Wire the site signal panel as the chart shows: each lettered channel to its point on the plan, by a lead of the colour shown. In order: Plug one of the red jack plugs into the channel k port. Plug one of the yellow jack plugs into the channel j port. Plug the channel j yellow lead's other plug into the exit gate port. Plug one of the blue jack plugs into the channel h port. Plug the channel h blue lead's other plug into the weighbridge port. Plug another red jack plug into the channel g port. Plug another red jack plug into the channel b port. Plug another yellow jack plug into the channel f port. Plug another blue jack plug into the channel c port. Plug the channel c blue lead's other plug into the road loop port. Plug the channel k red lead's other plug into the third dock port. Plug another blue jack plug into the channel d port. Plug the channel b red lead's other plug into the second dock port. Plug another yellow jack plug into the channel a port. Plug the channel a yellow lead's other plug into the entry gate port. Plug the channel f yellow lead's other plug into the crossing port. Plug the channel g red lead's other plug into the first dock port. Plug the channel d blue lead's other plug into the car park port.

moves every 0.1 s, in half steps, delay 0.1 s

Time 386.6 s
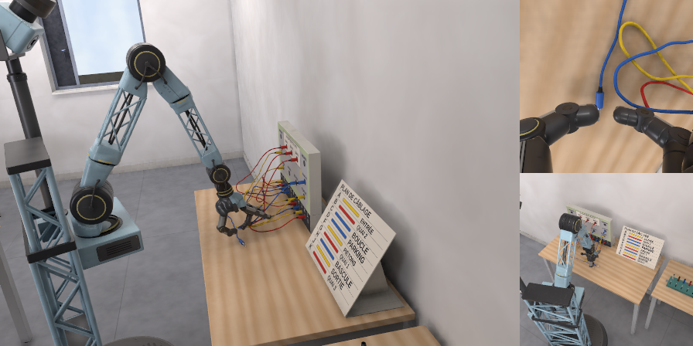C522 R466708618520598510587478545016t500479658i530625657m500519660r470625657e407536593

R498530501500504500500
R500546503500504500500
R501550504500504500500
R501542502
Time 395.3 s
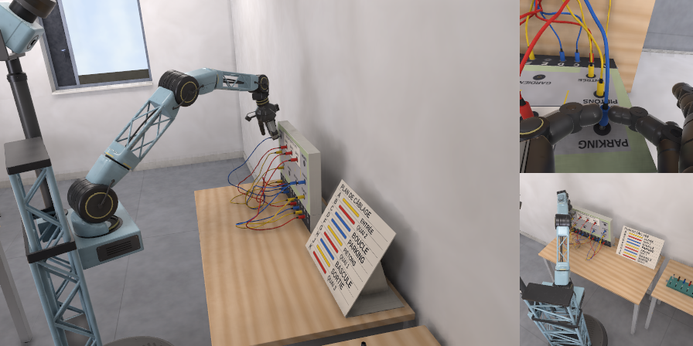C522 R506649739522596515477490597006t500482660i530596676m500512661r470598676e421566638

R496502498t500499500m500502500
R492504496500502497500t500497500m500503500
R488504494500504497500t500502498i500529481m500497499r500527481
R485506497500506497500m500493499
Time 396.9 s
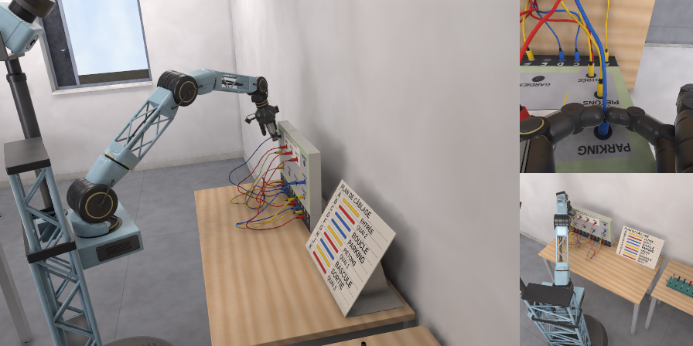C522 R507651739525596515481490598000t500485657i530604673m500508659r470606670e420566639

R525498503t500502499i500517488m500499498r500512492
Rt500498501i500513490m500507501r500519487
Rt500497501m500508501r500517488
Rm500508502
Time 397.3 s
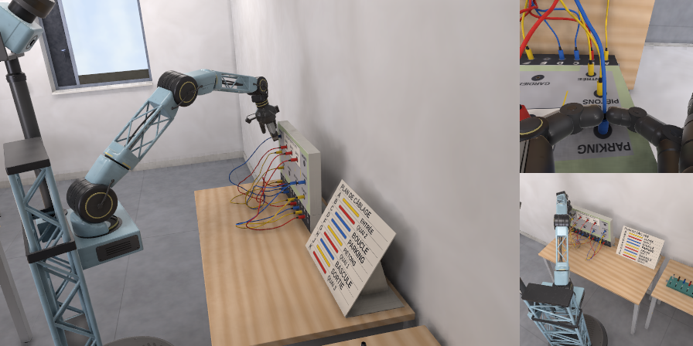C522 R508651739526596515482490598005t500483657i530616665m500511659r470618662e420567639

Rt500499501i500505496
R492502499m500502501
R476498499i500505496r500499501
R479498499i500505495m500499500r500502498
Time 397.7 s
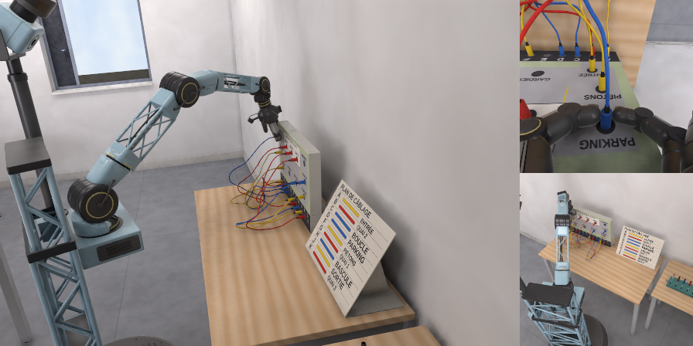C522 R510651739526596515482490598013t500481658i530620662m500518661r470623658e421568639

R490498500t500501500i500504496m500498499r500502498
Ri500504496
Rt500502500i500503497
Rm500499500
R502500499
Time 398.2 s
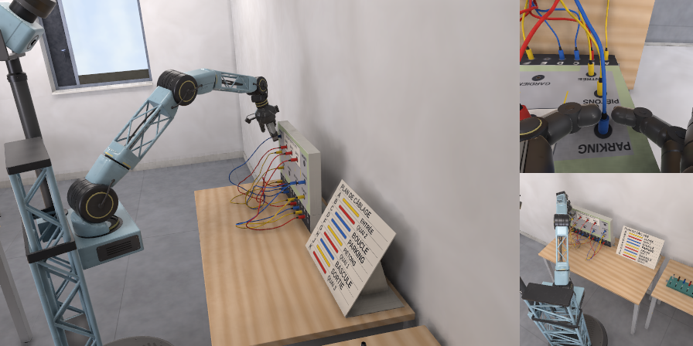C522 R507651739526596515481490598011t500482658i530619662m500516660r470623659e420566639

R505500496i500503497
Rt500501499i500503497
Ri500503497
Ri500503497
R500498500
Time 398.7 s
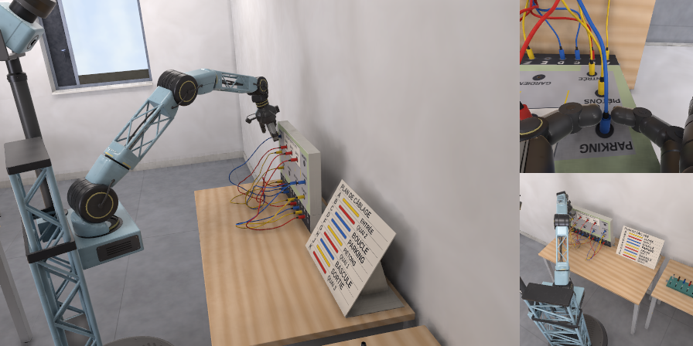C522 R508651739526596515482490598010t500483658i530616664m500516660r470623659e420566638

Ri500505496
R499498498t500497499m500503500
R498496497
R492486496t500497500i500505496
R484472492i500504496
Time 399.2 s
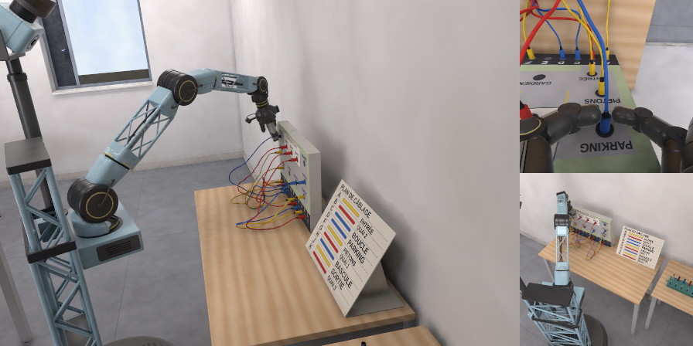C522 R508651738526596515481490598013t500481657i530620661m500517660r470623659e420565638

R466460486500500503500t500497501m500502500
R444452478497500505500i500504496m500502500
R425454470493500511500t500497500m500503500
R414458465493498513500t500494500m500506500
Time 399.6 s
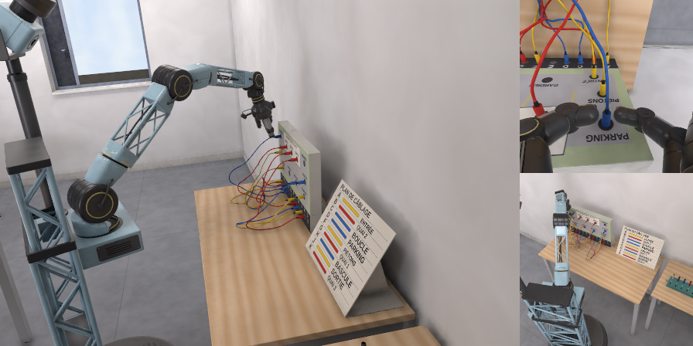C522 R501644736524596514482490598018t500478658i530620661m500520660r470623659e415559635

R413464464491498515500t500492500m500508500
R413466467490500516500t500489500m500510500
R411466471490500516500t500488502m500511502
R411466471490498516500t500488507m500512507
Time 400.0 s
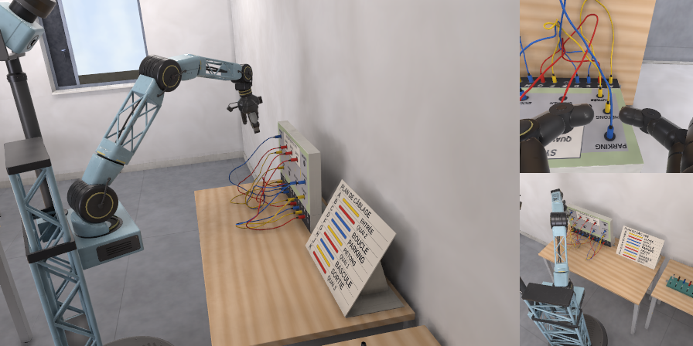C522 R483636729516598509482494598033t500471658i530621660m500527660r470623659e407550629

R412464465490498516500t500488512m500512512
R414464468490500516500t500488515m500510514
R426470474491500515500m500507510
R442478482491500512500i500505496
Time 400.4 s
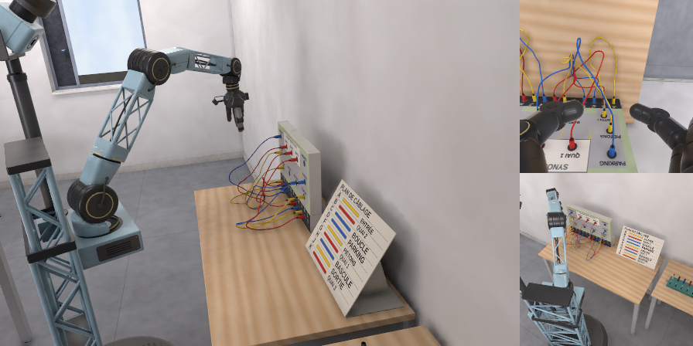C522 R465629723506600504481498598063t500456669i530621660m500543672r470623659e400543623

R464486490t500498502m500500501
Rt500501500i500503497
Rt500501499
R502500499500500503500
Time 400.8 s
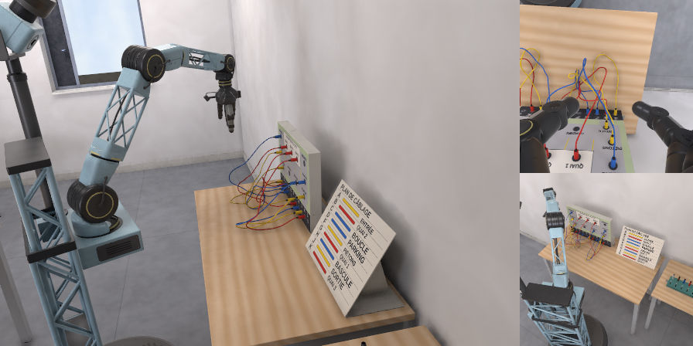C522 R457626720501600500481500598072t500451676i530625657m500546677r470623659e397540622

hold
hold
hold
hold
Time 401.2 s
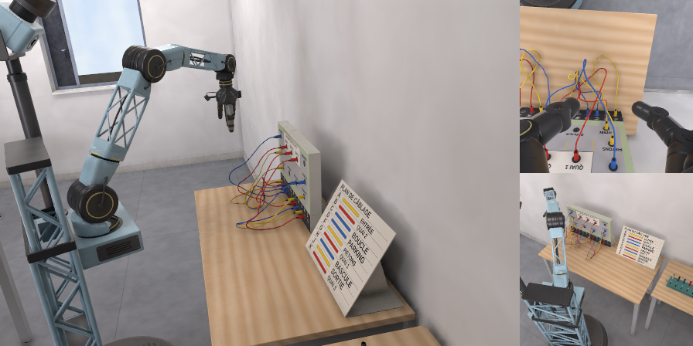C522 R457626720500600500481500598070t500452675i530625657m500545677r470623659e398541622

hold
hold
hold
hold
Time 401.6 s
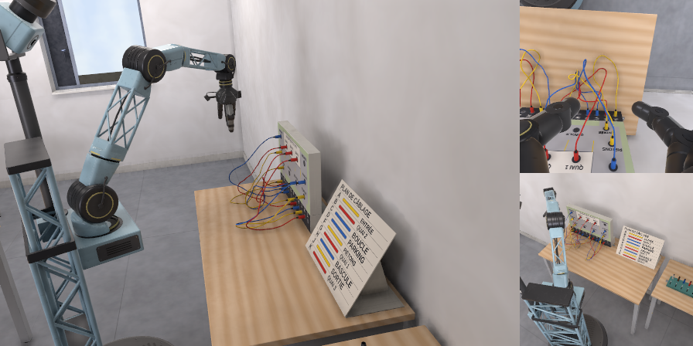C522 R457626720500600500481500598070t500452675i530625657m500545677r470623659e398541622

hold
hold
hold
hold
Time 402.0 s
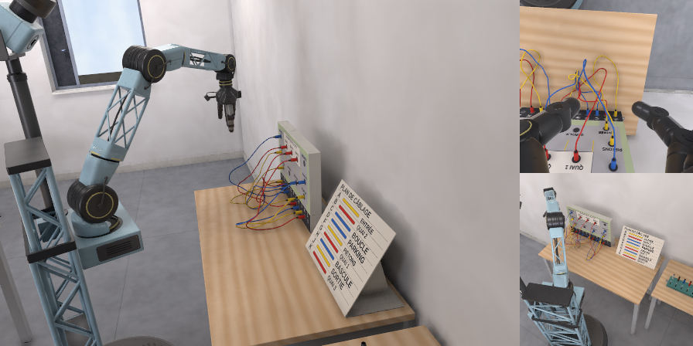C522 R457626720500600500481500598070t500452675i530625657m500545677r470623659e398541622

done
